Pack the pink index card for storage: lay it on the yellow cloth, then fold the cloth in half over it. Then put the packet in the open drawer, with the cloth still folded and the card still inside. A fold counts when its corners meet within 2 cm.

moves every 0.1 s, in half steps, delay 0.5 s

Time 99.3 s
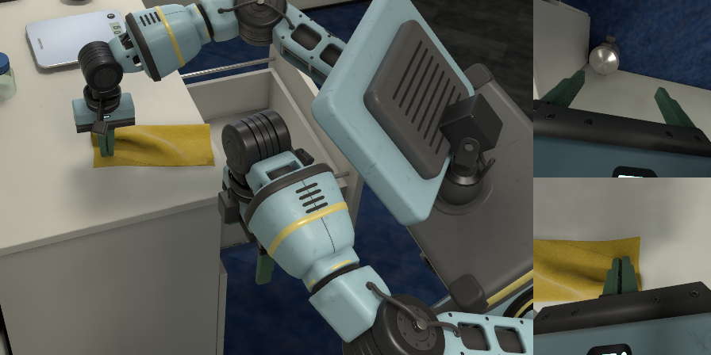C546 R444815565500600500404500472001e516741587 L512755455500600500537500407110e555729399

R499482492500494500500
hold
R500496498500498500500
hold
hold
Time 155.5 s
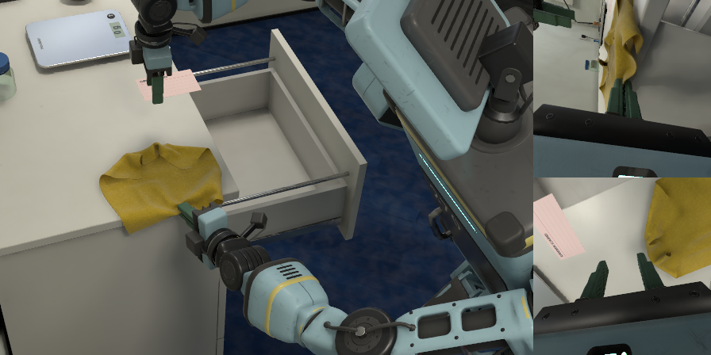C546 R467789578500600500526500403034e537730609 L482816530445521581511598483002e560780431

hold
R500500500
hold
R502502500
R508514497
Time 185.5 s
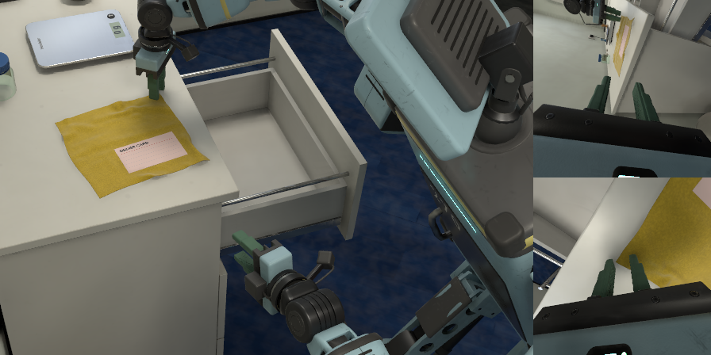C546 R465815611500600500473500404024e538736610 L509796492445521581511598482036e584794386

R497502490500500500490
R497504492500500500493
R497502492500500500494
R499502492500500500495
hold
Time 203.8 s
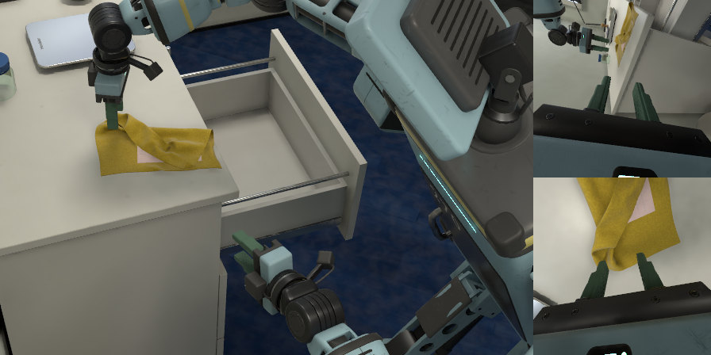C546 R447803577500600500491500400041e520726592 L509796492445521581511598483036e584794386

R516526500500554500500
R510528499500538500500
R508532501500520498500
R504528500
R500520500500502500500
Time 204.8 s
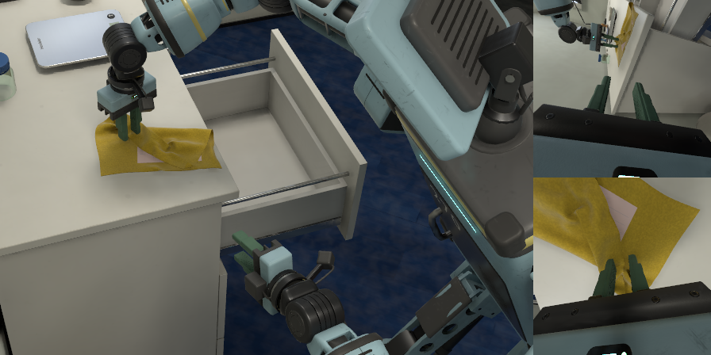C546 R454814577500600500430500429021e522729596 L509796492445521581511598482036e584794386

hold
R500502500505500495500
R500502500509500491493
R502502502
R503502504502500498491
R507500507
R505500507500500500495
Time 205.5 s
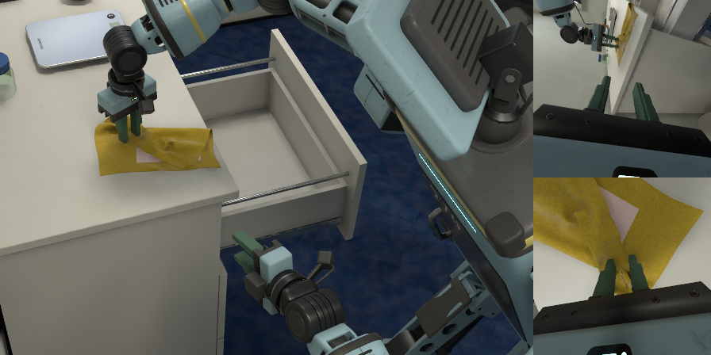C546 R454815577501600500430501429021e521729595 L509796492445521581511598483036e584794386

R505500507500500500495
R505500505
hold
R502498502
R500488502496498503500
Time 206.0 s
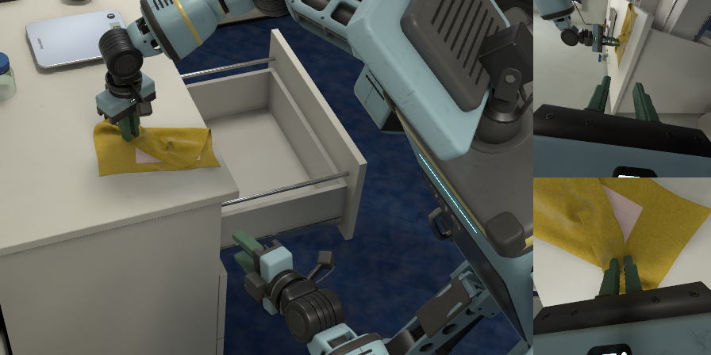C546 R455815578504600504430506429003e521729594 L509796492445521581511598483036e584794386

R500476504493494505500
R502466514493486505500
R501460524496476503500
R502458532498468502500
R502462536500464500500
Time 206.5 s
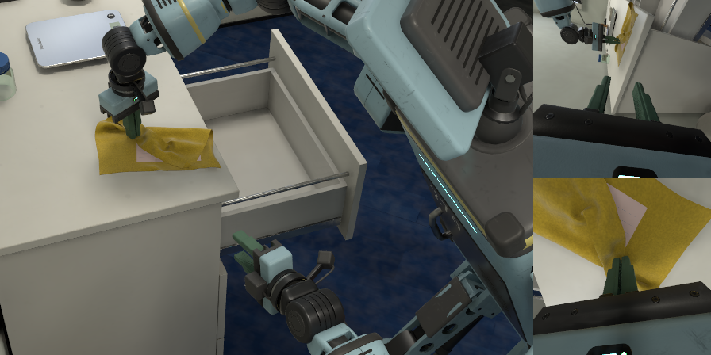C546 R456815579504600504430506429002e521729595 L509796492445521581511598483036e584794386

R504476537500466500500
R502488531500474500500
R502496518500486500500
hold
hold
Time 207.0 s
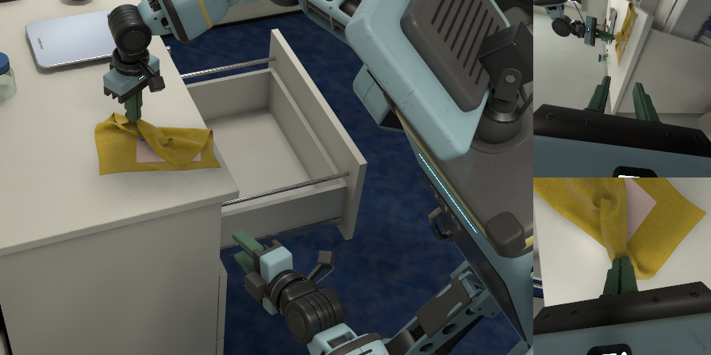C546 R456805585500600500446500416002e528727602 L509796492445521581511598483036e584793386

hold
hold
R498498488500490500500
R497496473500480500500
R495492457500472500500
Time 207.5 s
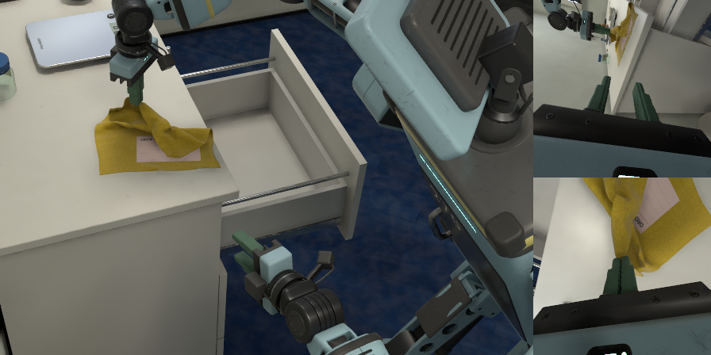C546 R456802590500600499460500408002e530728603 L509796492445521581511598483036e584793386

R492490447500464500500
R493492443500462500500
R495498443500464500500
R495504445500466500500
R495508445500468500500
R497512445500470500500
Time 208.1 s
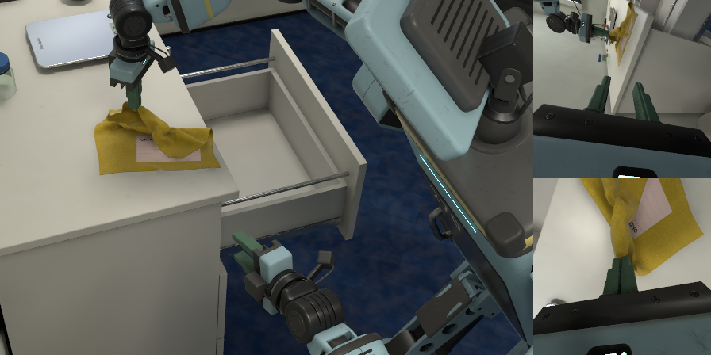C546 R456801585500600500472500404002e528727602 L509796492445521581511598483036e584794386

R496512447500472500500
R497512457500476500500
R498508468500482500500
R500504484
hold
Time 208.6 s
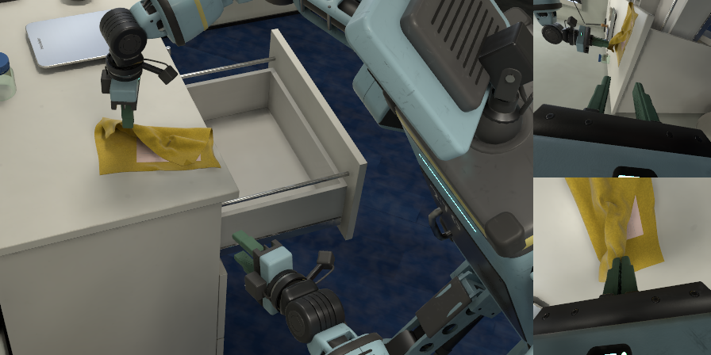C546 R454801568500600500507500400002e522724595 L509796492445521581511598483036e584794386

R500500500
hold
hold
R500500500500498500500
hold
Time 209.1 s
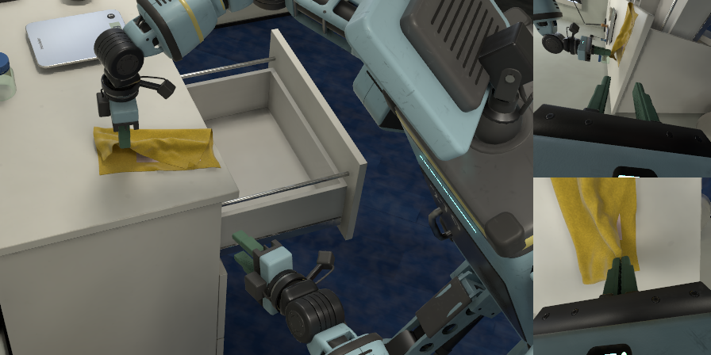C546 R454804560501600500523500403002e519724591 L509796492445521581511598483036e584794386

R500500500500498502500
R498500500498494504500
R494502497497486508500
R493502493495476511500e512512518
R491502489494470515500
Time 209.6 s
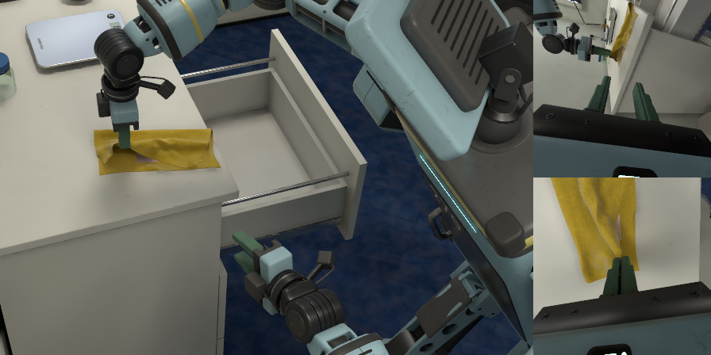C546 R454804560500600500524500403002e519724591 L509796492445521581511598483036e584794386

R491502489494466517500
R489500489492466517500
R491502491492474513500
R495502493495482509500
R499500496497490506500
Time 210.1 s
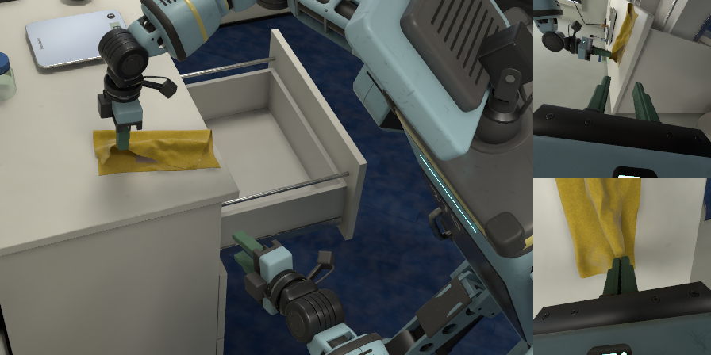C546 R452804558493600496539499408002e522726594 L509796492445521581511598483036e584793386

hold
hold
hold
hold
hold
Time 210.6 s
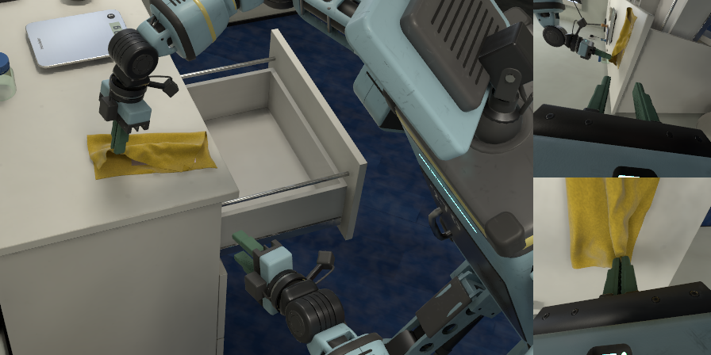C546 R451804556483598488558500419002e524727598 L509796492445521581511598482036e584793386

R500508500500502500500
R502516498500506500500
R508524499502512498500
R514528498502516496500
R514528498503520492500
R513524496505522491500
R510520497505520491500
R508516497505516491500
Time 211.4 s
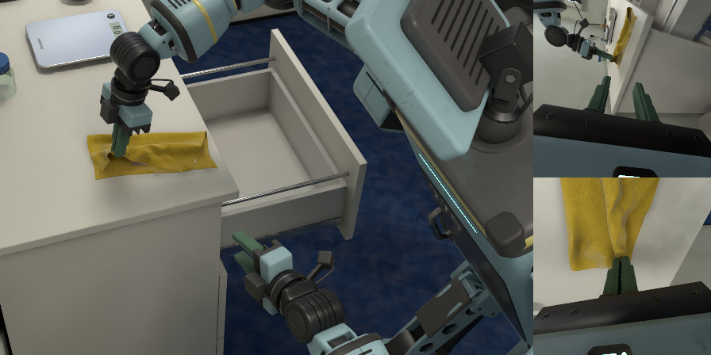C546 R451807556483598489554500416002e524728597 L509796492445521581511598483036e584793386

R504510499503510494500
hold
hold
R500498500
hold
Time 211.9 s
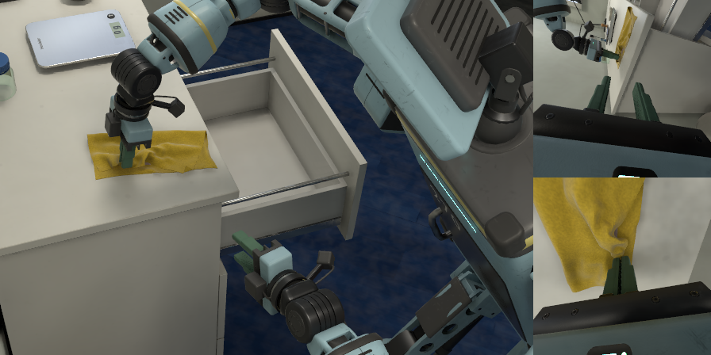C546 R455813555490599496538500408002e521728594 L509796492445521581511598483036e584793386

hold
hold
R500500500500500500526
hold
hold
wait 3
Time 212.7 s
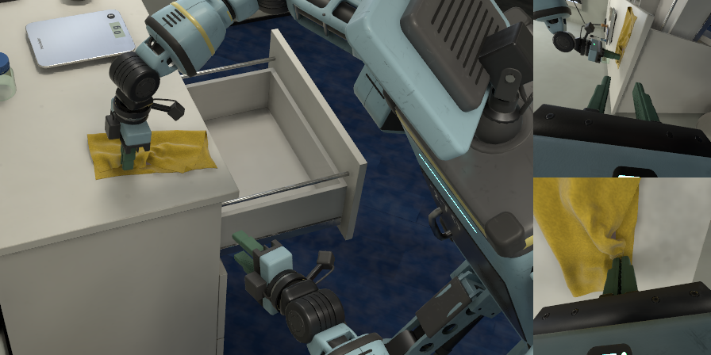C546 R455814555490599496537500407006e520728594 L509796492445521581511598483036e584793386

R500494500
R500482500
R502470502500504496515
R508460503503512490500
R510460503504518486526
R512468503504520486500
R508480503503514490500
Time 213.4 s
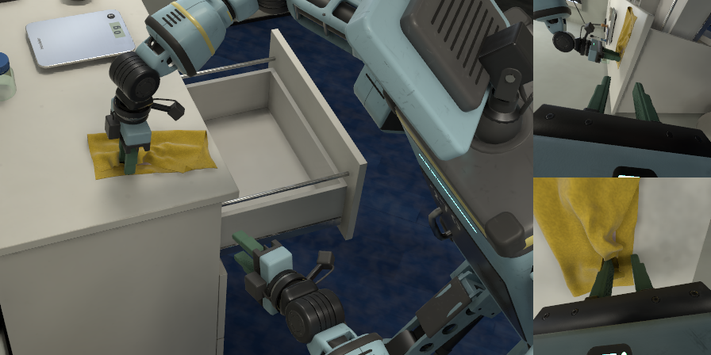C546 R455813555490599496537500407028e521727594 L509796492445521581511598483036e584793386

R504492502
hold
hold
R531502498500494500492
R563504496500490500480
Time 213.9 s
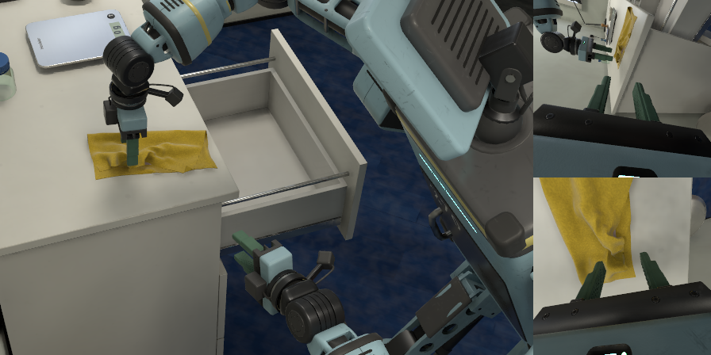C546 R457803556499600499525500403055e520724593 L509796492445521581511598483036e584793386

R587506497500486500500e548516554
R593508495500484500495e552524555
R579514496500486500500
R559518497500492498500
R532512500500496498500
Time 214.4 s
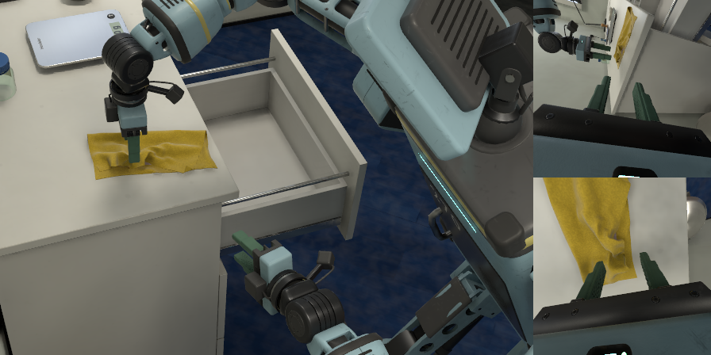C546 R461803556500600500527500404041e524724597 L508796492445521581511598483036e584793386

hold
hold
hold
R512512498500486500492
R523522497500474500500
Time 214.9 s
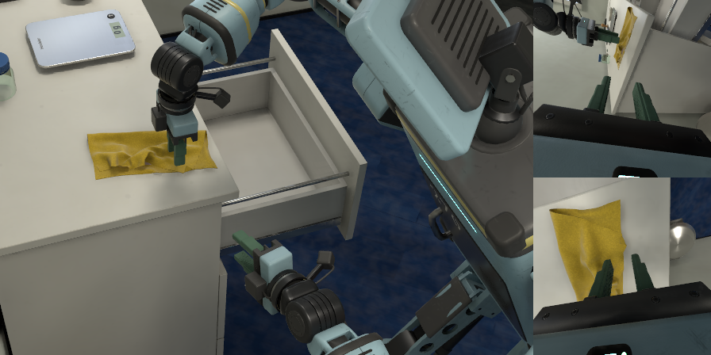C546 R481806555500600500537500407030e534729607 L509796492445521581511598483036e584793386

R516532498500480500500
R506534499500492500500
R500528500
R500518500
R500508498
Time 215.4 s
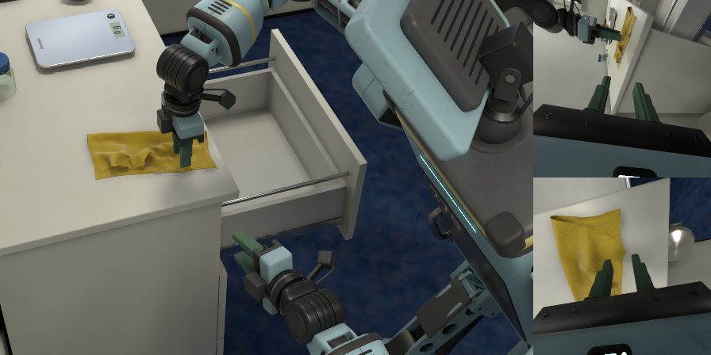C546 R483808555500600500543500410022e534730607 L509796492445521581511598483036e584794386

hold
hold
hold
R498500504500500500493
R497500506500500500487
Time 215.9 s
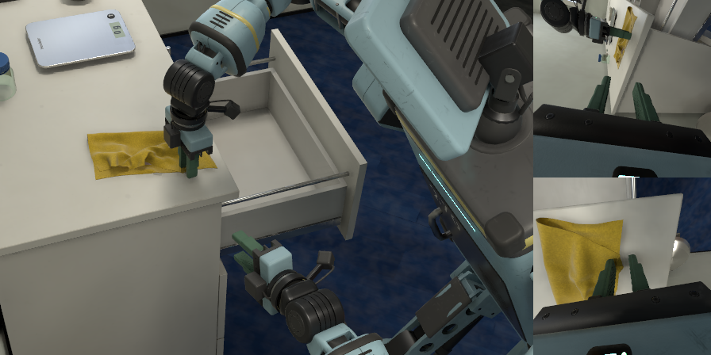C546 R485815554500600500549500413022e533730607 L509796492445521581511598483036e584794386

R497500506
R497500506500500500495
R497500506
R497500506
R497500506
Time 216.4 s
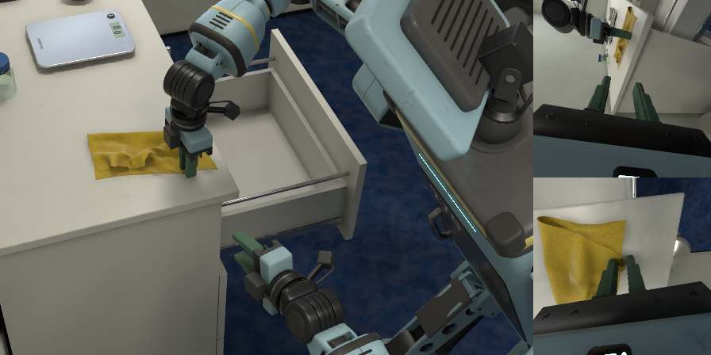C546 R485815555500600500549500413008e533730607 L509796492445521581511598483036e584794386

hold
R500494500500498500500
R502488500502496502500
R508482501505490507500
R516478504507484509500
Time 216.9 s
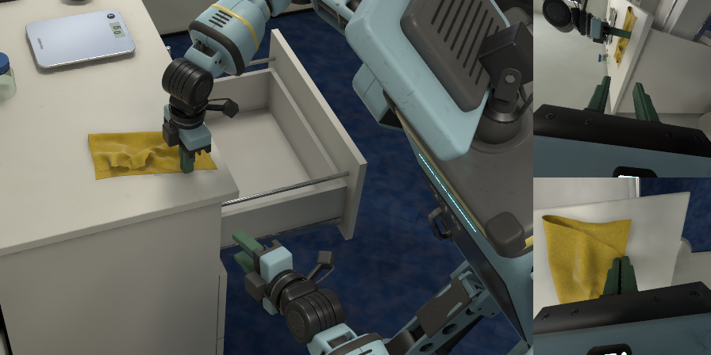C546 R484815556500600500549500413002e534730607 L509796492445521581511598483036e584794386

R522482505511476511500
R528488505513472512500
R533494506514468514500
R533500508516468514500
R532504506516470514500
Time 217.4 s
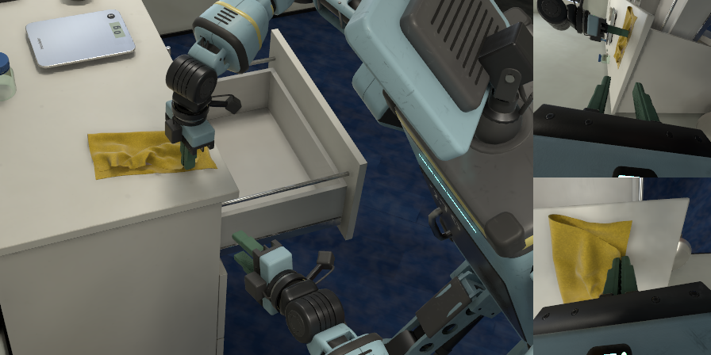C546 R485811557496600503555504417002e537731609 L509796492445521581511598483036e584793386

R528506505517472512500
R520504502513480510500
R514504502509488505500
R506502501504494502500
hold
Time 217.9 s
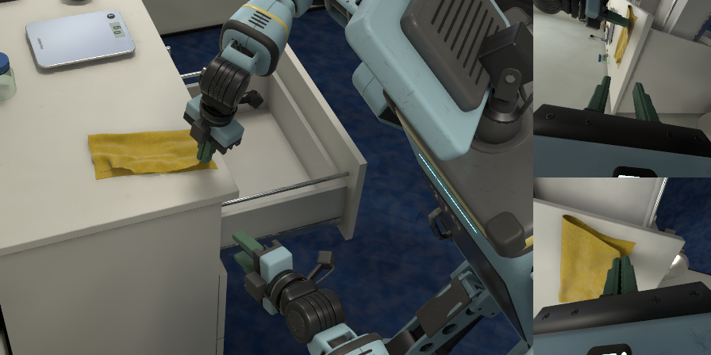C546 R494810558481597512574523437002e544736614 L509796492445521581511598483036e584793386

hold
R500500500
hold
hold
R502504498502498502500
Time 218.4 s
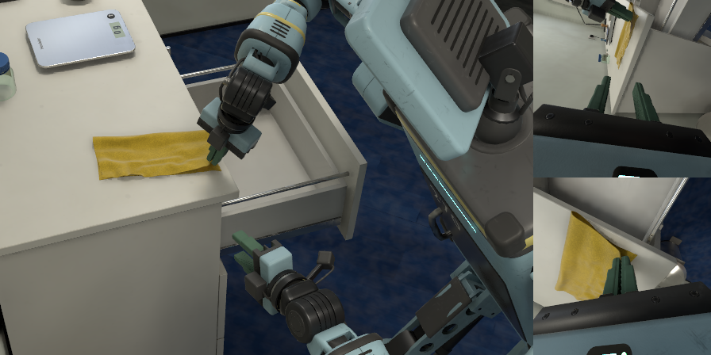C546 R497810559474595516579530447002e546737615 L509796492445521581511598483036e584794386

R504508497503498504500
R507512493503500504500
R505512493503500506500
R505510495503500506500
R504508497503500504522
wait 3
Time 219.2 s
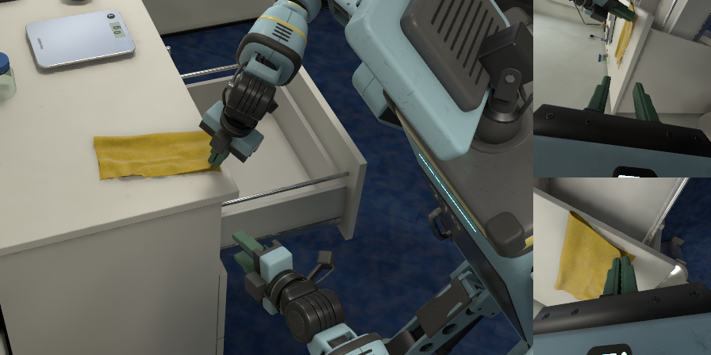C546 R498812558472594518579534448002e544736614 L509796492445521581511598483036e584794386

R500504500
hold
hold
R500488502
R496472501500502500503
